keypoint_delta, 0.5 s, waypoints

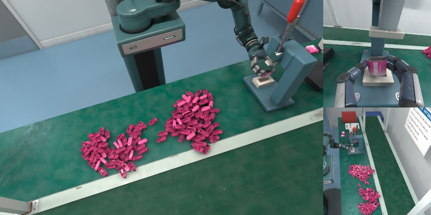R 379 612 575, 22 20 -96, -96 -14 -25, 36, tips 0 -25 122, 10 25 123, -10 25 123. Camera 1441, -10 82 57, 99 12 0

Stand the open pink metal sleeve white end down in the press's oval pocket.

R495505495488495496517500503t500510497i500492498m500492498
